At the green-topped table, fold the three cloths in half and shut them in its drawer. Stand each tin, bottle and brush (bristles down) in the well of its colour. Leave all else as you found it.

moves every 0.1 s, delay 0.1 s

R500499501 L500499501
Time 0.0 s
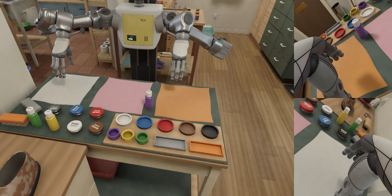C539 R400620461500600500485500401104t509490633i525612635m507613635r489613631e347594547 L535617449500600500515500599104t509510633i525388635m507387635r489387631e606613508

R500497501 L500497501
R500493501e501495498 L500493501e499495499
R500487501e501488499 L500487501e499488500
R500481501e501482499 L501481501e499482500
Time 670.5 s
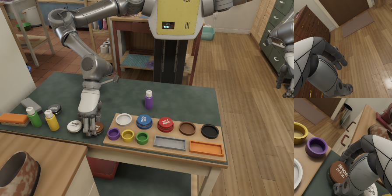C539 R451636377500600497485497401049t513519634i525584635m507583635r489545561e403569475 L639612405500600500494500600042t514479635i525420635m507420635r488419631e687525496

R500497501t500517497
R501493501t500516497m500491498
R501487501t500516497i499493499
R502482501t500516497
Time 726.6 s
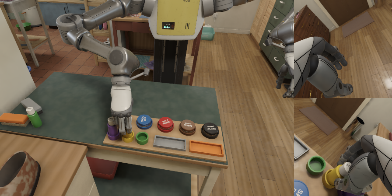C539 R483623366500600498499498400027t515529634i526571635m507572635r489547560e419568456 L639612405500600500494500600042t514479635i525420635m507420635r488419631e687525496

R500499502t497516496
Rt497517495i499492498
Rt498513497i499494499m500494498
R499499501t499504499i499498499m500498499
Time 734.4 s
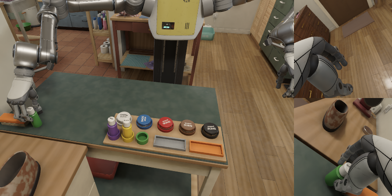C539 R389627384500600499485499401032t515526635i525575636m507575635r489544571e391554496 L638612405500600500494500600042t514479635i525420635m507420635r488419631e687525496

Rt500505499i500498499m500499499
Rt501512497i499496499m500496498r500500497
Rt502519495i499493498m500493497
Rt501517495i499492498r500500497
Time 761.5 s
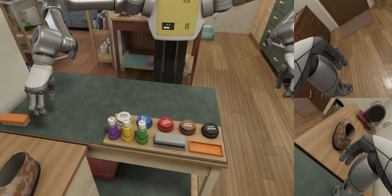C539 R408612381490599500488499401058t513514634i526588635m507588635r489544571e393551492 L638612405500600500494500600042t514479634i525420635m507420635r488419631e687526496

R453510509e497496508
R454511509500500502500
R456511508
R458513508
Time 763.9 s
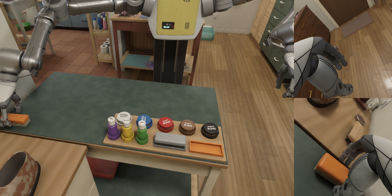C539 R365634388488599499489498401058t513514634i526588635m507588635r489544571e392557496 L638612405500600500494500600042t514479635i525420635m507420635r488419631e687525496

Rt501510500i500496500m500496499r500500499
Rt500502500i500498500m500498500r500500501
Rt501503500i500495500m500495500
Rt500503500i500495500r500500501
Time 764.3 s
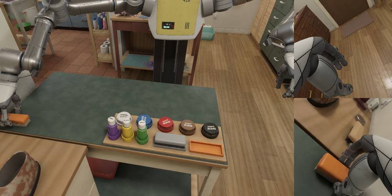C539 R365634388488599499489498401048t514520634i526584635m507584635r489544571e392557496 L638612405500600500494500600042t514479635i525420635m507420635r488419631e687525496

Rt500503500m500495500
Rt500499500i499500500m500499500
Rt500507499i499496499m500496499r500500498
Rt500500501i500499500m500499500r500499500
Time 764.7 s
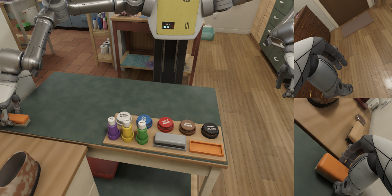C539 R365634388488599499489498401042t514522634i525580635m507580635r489544572e392557496 L638612405500600500494500600042t514479635i525420635m507420635r488419631e687525496

Rt500501500r500499500
Rt500506499i500497500m500497500r500500499
Rt501512497i500494499m500493498r500500497
Rt501513497i499493499r500500497
R501499501t501517496i499491498m500491497r500500497
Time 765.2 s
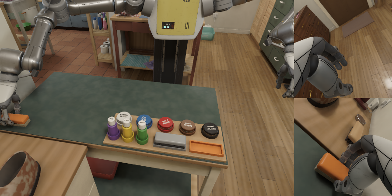C539 R365634388488599499489498401036t514525633i526578635m507578635r489543569e392557496 L638612405500600500494500600042t514479634i525420635m507420635r488419631e687525496

Rt501517496r500500497
Rt501518496i499491498m499491498r500500497
Rt501518496r500501497
Rt501518496r500501497
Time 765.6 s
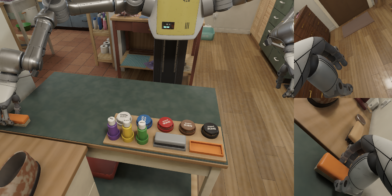C539 R365634388488599499489498401035t515526634i525577635m507577635r489543565e392558496 L638612405500600500494500600042t514479635i525420635m507420635r488419631e687525496

Rt501518496r500501497
Rt501518496r500501497
Rt501518496
R501498501t501518495r500501499
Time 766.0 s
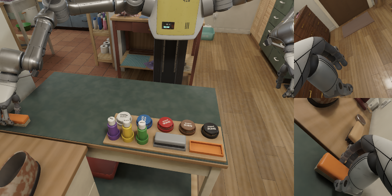C539 R365634388488599499489498401035t515526634i525577635m507577635r489545561e392558496 L638612405500600500494500600042t514479634i525420635m507420635r488419631e687525496

R501493501t501518495r500502499
R502487501t501518495
R506482501t500518495
R512480501t500518495
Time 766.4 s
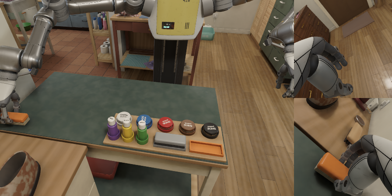C539 R365631388488599499489498401035t515526634i525577635m506577635r489547560e392556496 L638612405500600500494500600042t514479635i525420635m507420635r488419631e687525496

R526479502t500518495
R539481503t500518496
R547485503t500518496e499491504
R548490503t500518495e500493501
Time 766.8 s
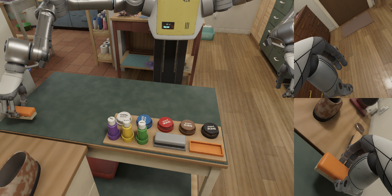C539 R375624388487599499489498401035t515526634i525577635m506577635r489547560e391552500 L638612405500600500494500600042t514479635i525420635m507420635r488419631e687525496

R548493504t500518495
R548494505500501499500t500518495
R549495506t500518495m500491497
R550495507501501499500t500518495
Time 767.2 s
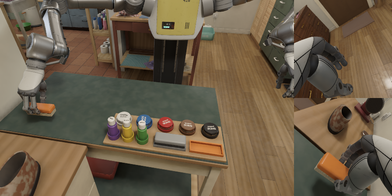C539 R398621390487599499488497401035t515526634i525577635m506577635r489547560e390550501 L638612405500600500494500600042t514479634i525420635m507420635r488419631e687525495

R551496507501502500500t500518495
R551496506500502500500t500518496
R551496505t500518496
R551497505500501500500t499518496e506508481
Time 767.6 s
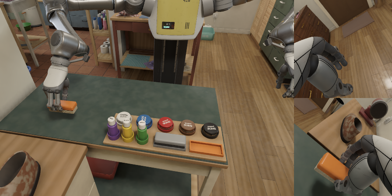C539 R419619392487599499485497401035t515526634i525577635m507577635r489547560e391552498 L638612405500600500494500600042t514479635i525420635m507420635r488419631e687525495

R551497504500502500500t499518495
R551497502t499518495
R551498500t499518495
R550498499t499518495
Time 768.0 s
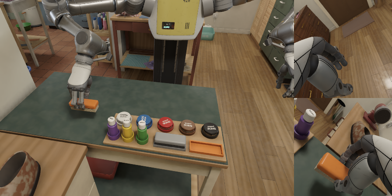C539 R441618394487599499483497401035t515526634i525577635m507577635r489547560e394556490 L638612405500600500494500600042t514479635i525420635m507420635r488419631e687525496

R549498498t499518496e518513467
R549498497t499518496e521511465
R549498496t499518495
R550498496t499518495
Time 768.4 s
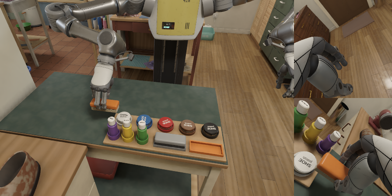C539 R462618392487599499483497401035t515526634i525577635m507577635r489547560e401562476 L638612405500600500494500600042t514479634i525420635m507420635r488419631e687525496

R550498496t499518495
R549499495t499518495
R549498494t499518495e534508466
R548498493t499518496
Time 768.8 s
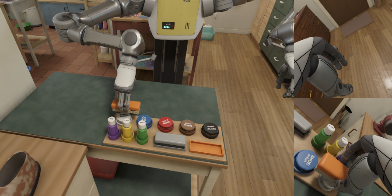C539 R483618390487599500483498401035t515526634i525577635m507577635r489547560e414568462 L639612405500600500494500600042t514479635i525420635m507420635r488419631e687525496

R548497492t499518496
R548498490t499518495
R548498489t499518495e544504472
R547498489500500499500t499518495e544502475
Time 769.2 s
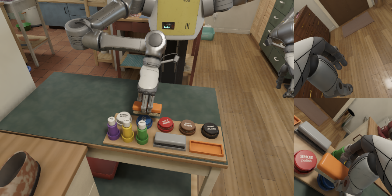C539 R504617386487599500483498401035t515526634i525577635m507577635r489547560e430571449 L639612405500600500494500600042t514479635i525420635m507420635r488419631e687525496

R547497488t498518495e546502477
R547498486t498518495e545501480
R547499482t498518495
R546499479t498518495
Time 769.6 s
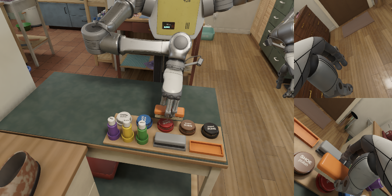C539 R524617380487599501483499401035t515526634i525577635m507577635r489547560e449571439 L639612405500600500494500600042t514479634i525420635m507420635r488419631e687525496

R545499476t498518496i500491499
R542499475t498518496
R536500474t498518495e545494493
R530501472t498518495
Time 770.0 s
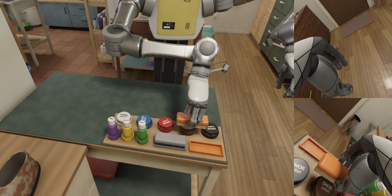C539 R543617369487599501483499401035t514526634i526577635m507577635r489547560e470571433 L639612405500600500494500600042t514479635i525420635m507420635r488419631e687525496

R523506470t498518495
R518511471t498518495
R509514478t498518495
R502515486t498518495
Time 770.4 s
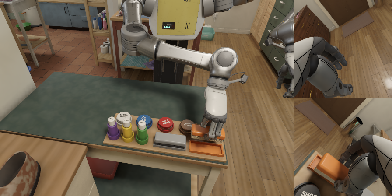C539 R554621357487599502483499401035t515526634i526577635m507577635r489547560e488570432 L639612405500600500494500600042t514479635i525420635m507420635r488419631e687525496

R497514493t498518496
R497510497t498518496
R498505499t498518496
R498501500499500500500t498518495
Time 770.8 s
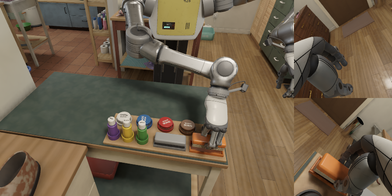C539 R554626354487599501483498401035t514526634i526576635m507577635r489547560e492573433 L639612405500600500494500600042t514479635i525420635m507420635r488419631e687525496

Rt498518495
Rt498518495
Rt498518496
Rt498518496
Rt498518496
R498499502t498518495
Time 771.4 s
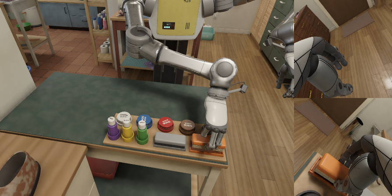C539 R553627354487599500483498401035t514525634i526576635m507577635r489547560e491573433 L639612405500600500494500600042t514479634i525420635m507420635r488419631e687525496

Rt498518495
R498499501t498518495
Rt498518496
Rt498518496
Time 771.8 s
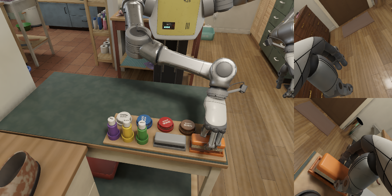C539 R553627354487599500483498401035t514526634i526577635m507577635r489547560e491573433 L639612405500600500494500600042t514479635i525420635m507420635r488419631e687525496

R499499501t498518496
R499500501t498518496
R499502501t498518495
R499503501t498518495
R499504501t498518495
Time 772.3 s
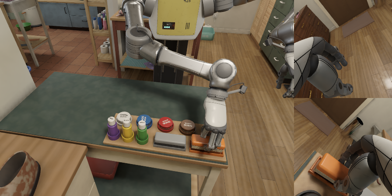C539 R553628353487599500483498401035t514526634i526576635m507577635r489547560e491574433 L639612405500600500494500600042t514479634i525420635m507420635r488419631e687525496

R499505501t498518496
R499504501t498518496
R499504502t498518496
R499502502t498518495
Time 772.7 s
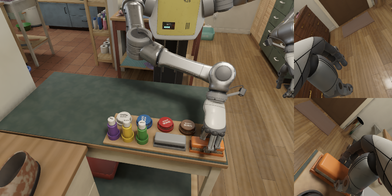C539 R553630353487599500483498401035t514526634i526577635m507577635r489547560e492575434 L639612405500600500494500600042t514479635i525420635m507420635r488419631e687525496

R499501501t498518496
R499500501t498518496
Rt498518496
Rt498518496m500492498
